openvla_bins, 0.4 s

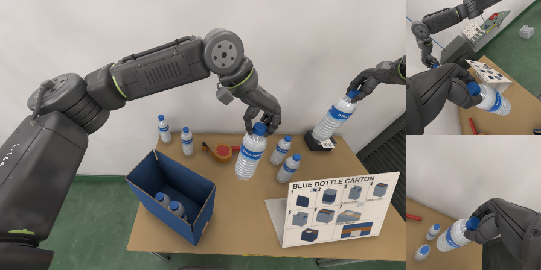R 466 -121 507, -8 61 79, 24 -76 61, 22, tips 12 22 104, 17 56 105, 3 57 105, -10 51 102, -24 53 92. L 134 -8 391, 3 73 68, -100 -3 8, 22, tips 12 -22 104, 18 -56 105, 4 -58 105, -10 -51 102, -23 -53 92. Base. Head 1 47. Camera 793, 0 -68 -73

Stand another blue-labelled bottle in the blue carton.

36 131 120 126 73 70 23 128 128 128 128 128 128 128 128 128 128 128 128 128 128 128 80 133 122 127 131 133 22 129 128 128 128 128 128 128 128 128 128 128 128 128 128 128 128 128 128 128 128
